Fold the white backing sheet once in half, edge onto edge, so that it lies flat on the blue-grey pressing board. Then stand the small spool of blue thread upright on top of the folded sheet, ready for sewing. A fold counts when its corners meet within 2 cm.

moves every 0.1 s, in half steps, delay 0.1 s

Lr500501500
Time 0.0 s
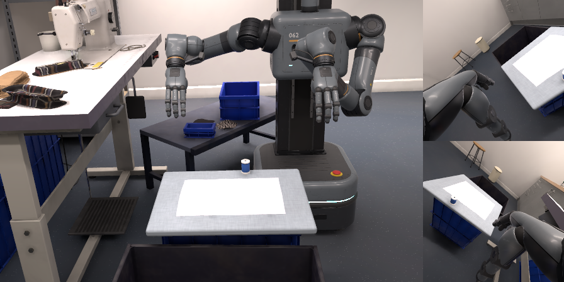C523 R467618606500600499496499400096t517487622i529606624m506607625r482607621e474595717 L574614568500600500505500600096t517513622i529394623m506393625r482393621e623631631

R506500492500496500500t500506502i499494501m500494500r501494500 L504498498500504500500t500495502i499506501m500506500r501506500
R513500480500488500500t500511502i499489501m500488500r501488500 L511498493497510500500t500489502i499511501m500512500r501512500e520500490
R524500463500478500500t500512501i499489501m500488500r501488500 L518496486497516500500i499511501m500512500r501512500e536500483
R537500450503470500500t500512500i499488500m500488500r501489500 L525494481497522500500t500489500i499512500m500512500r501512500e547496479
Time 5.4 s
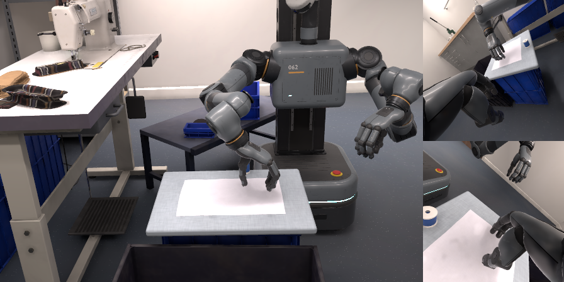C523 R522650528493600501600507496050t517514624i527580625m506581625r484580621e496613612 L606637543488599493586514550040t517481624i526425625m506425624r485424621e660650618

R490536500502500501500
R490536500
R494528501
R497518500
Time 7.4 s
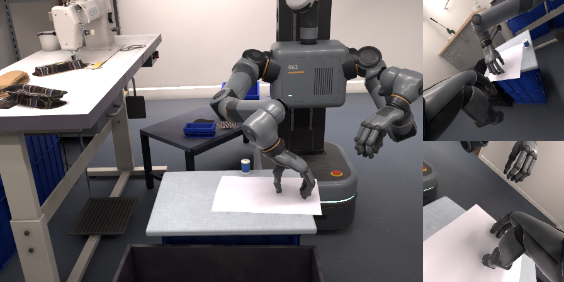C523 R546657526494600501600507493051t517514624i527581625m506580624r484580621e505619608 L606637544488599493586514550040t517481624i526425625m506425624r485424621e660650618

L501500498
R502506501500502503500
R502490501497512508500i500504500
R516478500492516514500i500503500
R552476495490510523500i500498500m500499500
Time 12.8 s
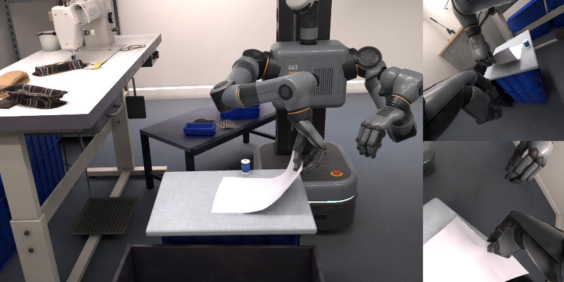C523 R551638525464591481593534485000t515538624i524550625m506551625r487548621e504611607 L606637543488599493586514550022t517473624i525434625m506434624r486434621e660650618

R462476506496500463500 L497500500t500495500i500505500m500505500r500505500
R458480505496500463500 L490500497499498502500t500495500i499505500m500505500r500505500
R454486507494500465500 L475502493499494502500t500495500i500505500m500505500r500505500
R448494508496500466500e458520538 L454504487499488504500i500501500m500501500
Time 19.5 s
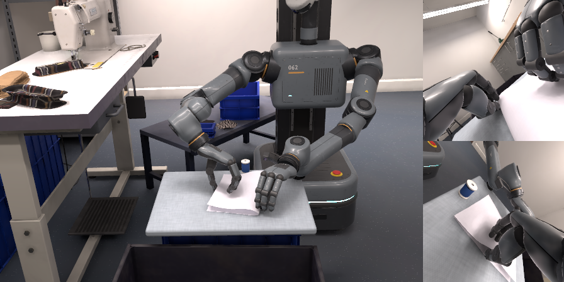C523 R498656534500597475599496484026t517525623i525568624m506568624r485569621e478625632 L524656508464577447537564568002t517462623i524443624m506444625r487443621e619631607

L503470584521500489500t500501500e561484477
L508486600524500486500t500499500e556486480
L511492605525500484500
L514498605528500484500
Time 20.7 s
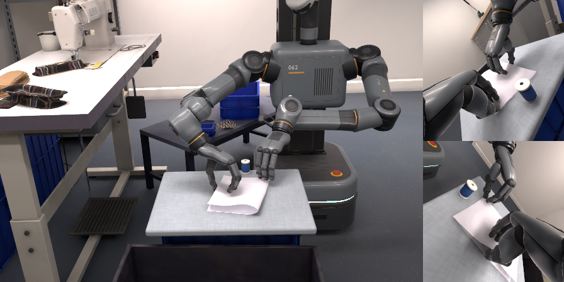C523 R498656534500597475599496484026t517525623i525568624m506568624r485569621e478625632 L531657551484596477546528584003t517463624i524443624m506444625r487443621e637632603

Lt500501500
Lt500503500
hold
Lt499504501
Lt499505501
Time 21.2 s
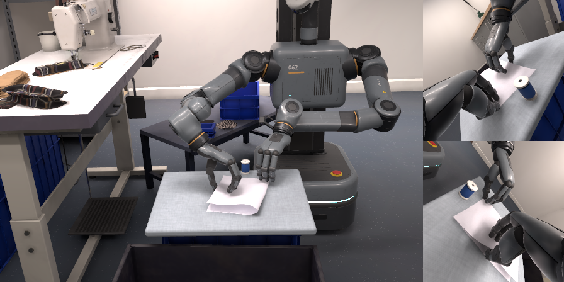C523 R498656534499597475599497484026t517525623i525568624m506568624r485569621e478625632 L531658551484596477546528584001t517461622i524443624m506444625r487443621e638633603

Lt499505502
R497496500t500496500i500504500m500504500r500504500 L500502500t499510502i500496500m500496499r500496500
R489482501t500491500i501509500m500509500r499509500 L501484498t499517501i501491500m500490499r499492500
R485466509502500501500t500490500i501510500m500510500r499510500 L507460498t500525500i501486500m500489499r499487500
R511452531507498501500 L524432496i501485500m500487500
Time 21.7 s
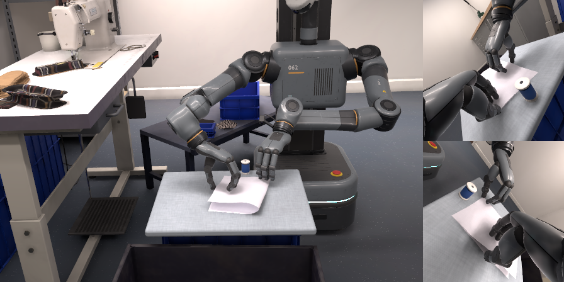C523 R496654534499597475599497484038t517520623i526574624m506574625r485574621e477624632 L531656551484596477546527584018t516472624i525437624m506437624r486438621e638632603

R542450553514498501500 L543418493t500507500m500489501r499490500
R555462566518498499500 L565426492t500499500r499493500
R557478573521496499500e479492530 L578444498m500497500
R555492579523496500500 L586458514e575492505
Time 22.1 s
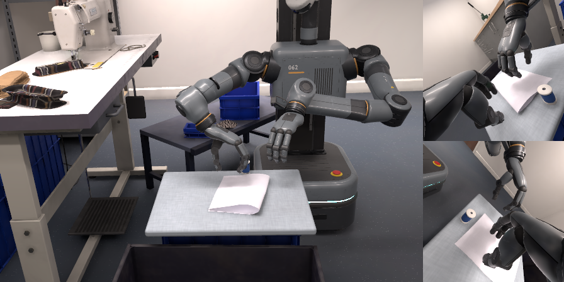C523 R505645546500599486599498486047t517515623i526579624m506579624r485579621e474622636 L542640549484596477546528584041t517483623i526425624m506425625r485426621e645628601

R549498577520498500500 L588468531e581498513
R534500560516498500500 L588480544
R520500536511498499500 L578490546
R509500517 L554496538
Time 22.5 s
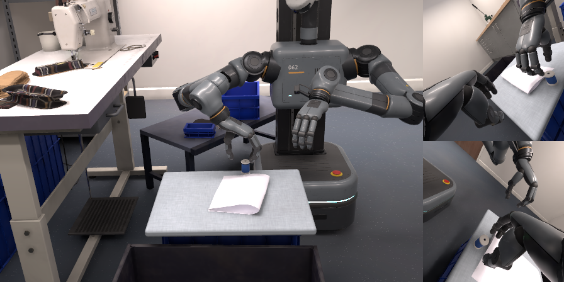C523 R514644561499600499599501487047t517515623i526579624m506579624r485579621e469621643 L561634557484596477546528584040t517482623i526425624m506425624r485425621e662628604

L534498524
L514500511
hold
hold
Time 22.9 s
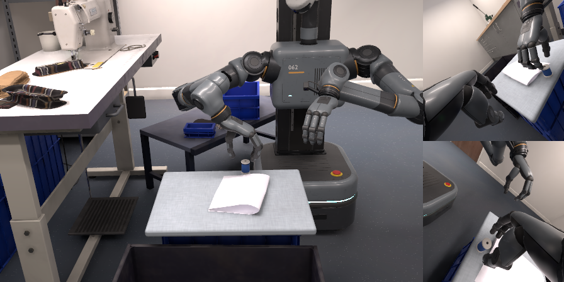C523 R515644563500600500599500487047t517515623i526579624m506579624r485579621e469621644 L568633561484596477546528584040t517482623i526425624m506425624r485425621e670629608

hold
R505508504t500504500i500497500m500497500r500497500
R509518507t500506500i500495500m500495500r500495500
R507532508500502500500t500505500m500495500
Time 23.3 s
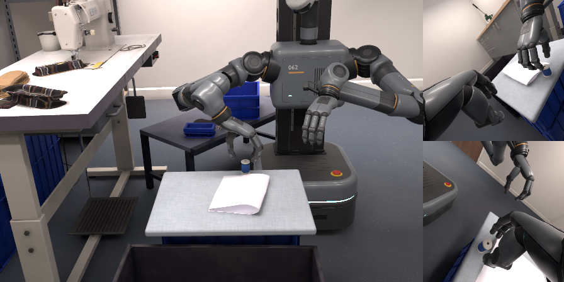C523 R516645563500600500599500488044t517517623i526577624m506578624r485578621e469621644 L568633561484596477546528584040t517482623i526425624m506425624r485425621e670629608

R502540504t500502500i500499500m500499500r500496500
R502536501t500505500i500498500m500499500r500498500
R500524500t501500500i500499500
R500510500t500504500i500497500m500498500
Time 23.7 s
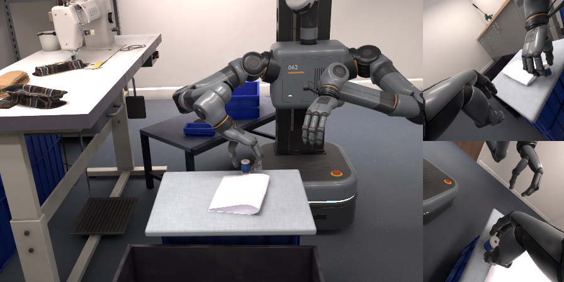C523 R516653564500600500599500487036t517522624i526574624m506575624r485573621e469624646 L568633561484596477546528584040t517482623i526425624m506425624r485425621e670629608

Rt500498500i500499500m500499500
hold
R500500500t500498500i500501500
Rt500503500i500498500m500497500r500498500
Rt500505500i500496500m500495500r500495500
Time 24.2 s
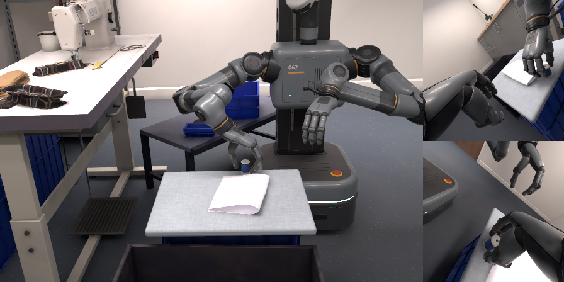C523 R516654564500600500599500487036t517521624i526573624m506573624r485573621e469625647 L568633561484596477546528584040t517482623i526425624m506425624r485425621e670629608

hold
Rt500504500i500496500m500495500r500495500
Rt500504500i500496500m500495500r500495500
Rt500504500i500496500m500495500r500495500
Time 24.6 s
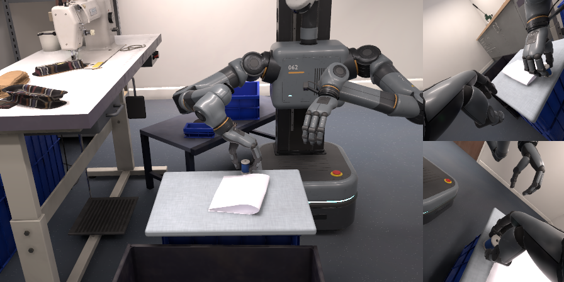C523 R516654564500600500599500487025t517526624i525568624m506567624r486567621e469625647 L568633561484596477546528584040t517482623i526425624m506425624r485425621e670629608

Rt500504500i500496500m500495500r500495500
Rt500504500i500496500m500495500r500495500
Rt500504500i500496500m500495500r500495500
Rt500504500i500496500m500495500r500495500
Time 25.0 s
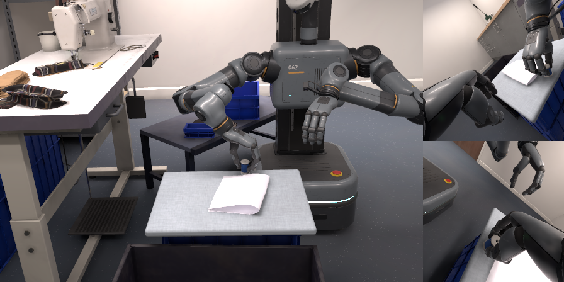C523 R516654564500600500599500487014t517531624i525563624m506561625r486561621e469625647 L568633561484596477546528584040t517482623i526425624m506425624r485425621e670629608

Rt500504500i500496500
Rt500501500i500500499m500499500r500496500
Rt500505498i500499499m500499499
Rt500507497i500498499m500498498
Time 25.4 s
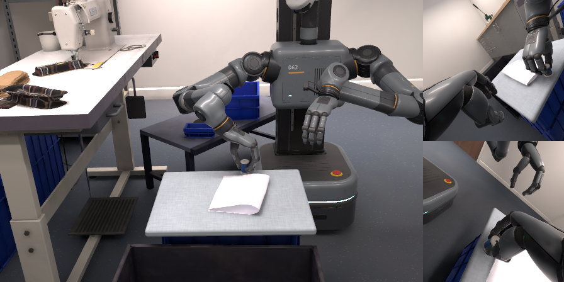C523 R516654564500600500599500487011t517532624i525560624m506559625r487556621e469625647 L568633561484596477546528584040t517482623i526425624m506425624r485425621e670629608

R500498500t500507498
R500488500i500496500m500496499r500499500
R500476500498498499500i500496499m500496499
R500464500
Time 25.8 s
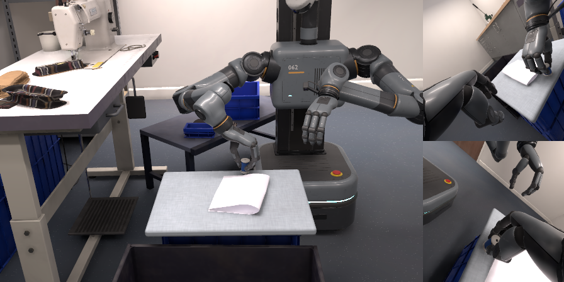C523 R516652564500600500599500487009t517534623i525560625m506559625r487555621e469624646 L568633561484596477546528584040t517482623i526425624m506425624r485425621e670629608

R500460500
R500468500
R500480500
hold
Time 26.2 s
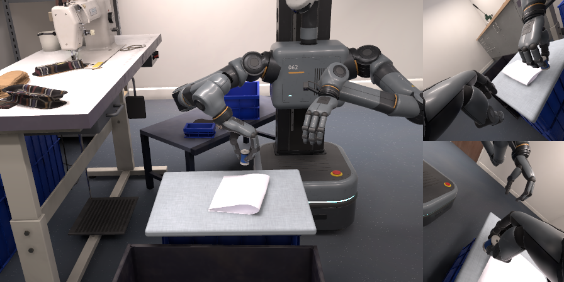C523 R516645564500600499599500488009t517533623i525560624m506559625r487554621e469622645 L568633561484596477546528584040t517482623i526425624m506425624r485425621e670629608

hold
hold
R496500482
R492500461502500501500
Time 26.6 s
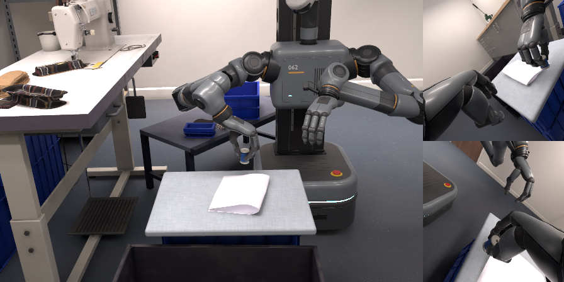C523 R516644563500600500599500488009t517533623i525560624m506559625r487554621e469622645 L568633561484596477546528584040t517482623i526425624m506425624r485425621e670629608

R488502437
R488502422
R487502413
R485504415t501508498m500496498
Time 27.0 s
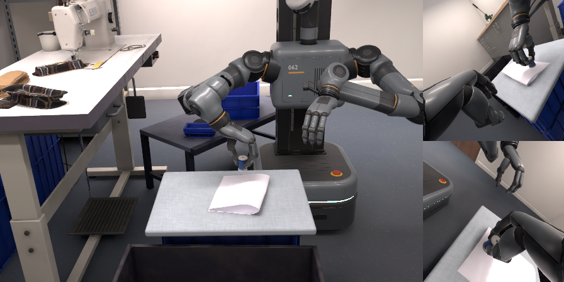C523 R513645549500600501599500488009t517533623i525560624m506559625r487554621e475621634 L568633561484596477546528584040t517482623i526425624m506425624r485425621e670629608

R485512422t501509498i500496499
R487520432
R492528455499500502500
R496534479m500495498
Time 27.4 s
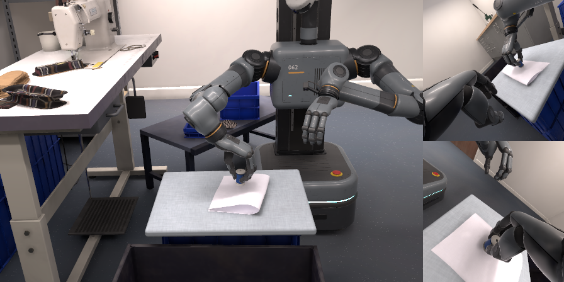C523 R510648533500600501599500487009t517534623i525560624m506559625r487554621e487617619 L568633561484596477546528584040t517482623i526425624m506425624r485425621e670629608

R498530493t501507498
R500520497t501505498i500497499m500496498
hold
hold
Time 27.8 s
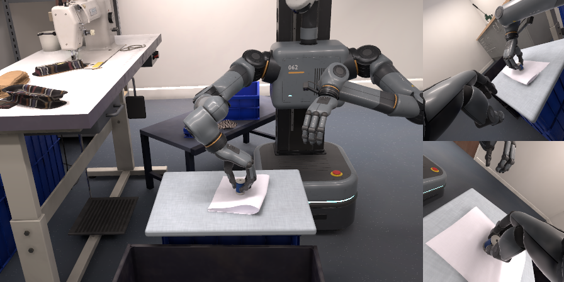C523 R510653531500600500599500487009t517534623i525560624m506559625r487554621e490618617 L568633561484596477546528584040t517482623i526425624m506425624r485425621e670629608

hold
hold
Rt500504499i500499499m500498499
Rt500501500i500499500m500499500
Rt500499500i500501500m500501500r500501500
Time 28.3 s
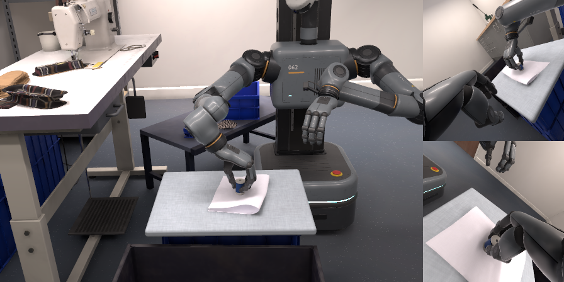C523 R510653531499600500599501487010t517533623i525560624m506559624r487554621e490618617 L568633561484596477546528584040t517482623i526425624m506425624r485425621e670629608

Rt500498500i500501500m500502500r500502500
Rt500498500i500502500m500502500r500503500
Rt500497500i500503500m500503500r500503500
R500500500t500493500i501508500m500509500r499511500
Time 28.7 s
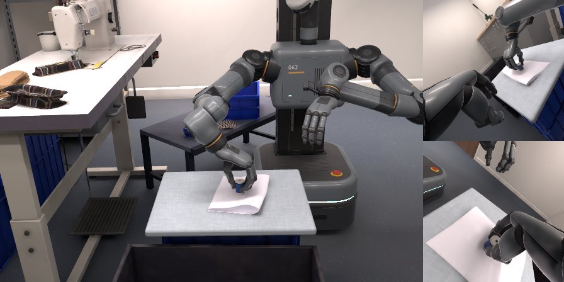C523 R510653531499600500599501487014t517531623i525562624m506561625r487556621e490618617 L568633561484596477546528584040t517482623i526425624m506425624r485425621e670629608

Rt500488500i501513500m500513500r499516500
Rt500489500m500512500r499513500
Rr499510500
Rr499506500
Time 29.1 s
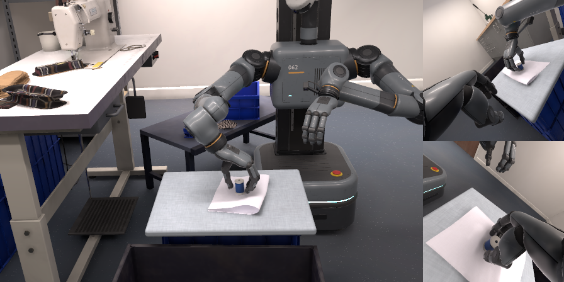C523 R510653531499600500599501487038t517520623i526574624m506574625r485572621e490618617 L568633561484596477546528584040t517482623i526425624m506425624r485425621e670629608

hold
Ri500501500
hold
R500496500
R500486500
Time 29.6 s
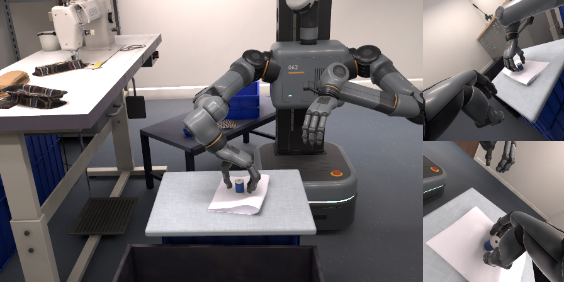C523 R510653531499600500599501487041t517518623i526576624m506576625r485576621e490618617 L568633561484596477546528584040t517482623i526425624m506425624r485425621e670629608

R500468500
R500446500
R501428508
R502416530e473476515
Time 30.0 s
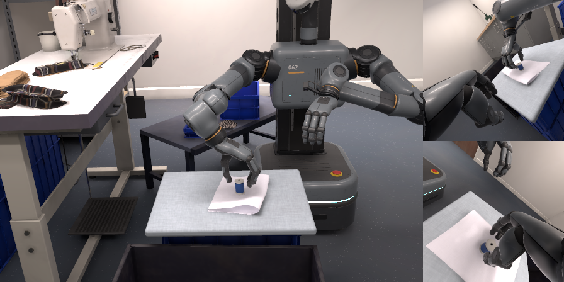C523 R510647531500600500599501487042t517518623i526576624m506576625r485576621e490615616 L568633561484596477546528584040t517482623i526425624m506425624r485425621e670629608

R506418551e457482532
R509428566
R509440566
R506460551
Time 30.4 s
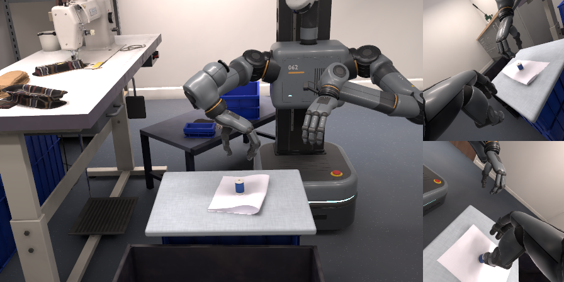C523 R511629541499600500599501487042t517518623i526576624m506576625r485576621e482612623 L568633561484596477546528584040t517482623i526425624m506425624r485425621e670629608

R504480531
R502492514
hold
hold
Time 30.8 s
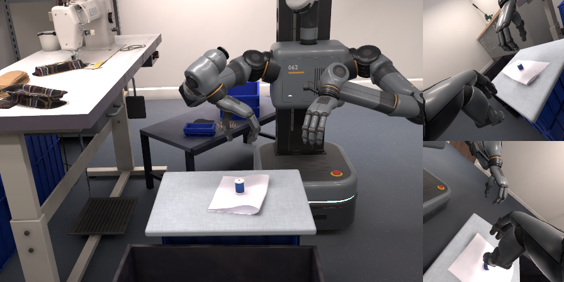C523 R512623549500600500599500487042t517518623i526576624m506576625r485576621e477612627 L568633561484596477546528584040t517482623i526425624m506425624r485425621e670629608

hold
hold
hold
hold
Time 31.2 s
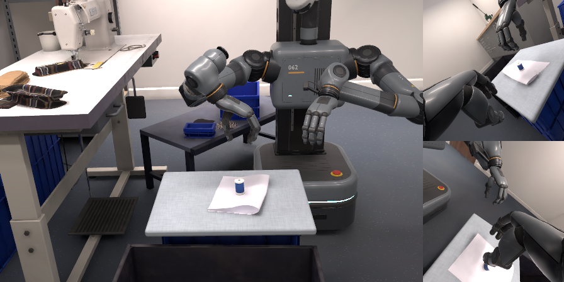C523 R512623549500600500599500487042t517518623i526576624m506576625r485576621e477611627 L568633561484596477546528584040t517482623i526425624m506425624r485425621e670629608

R500500500
hold
hold
hold
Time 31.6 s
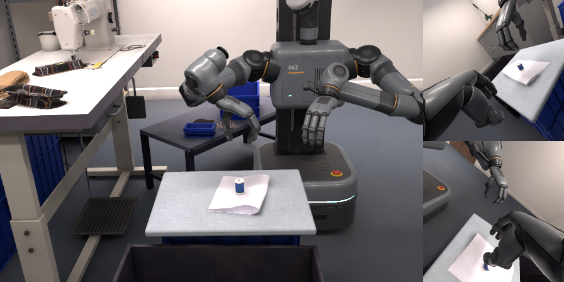C523 R512623548500600500599500487042t517518623i526576624m506576625r485576621e477611627 L568633561484596477546528584040t517482623i526425624m506425624r485425621e670629608

done
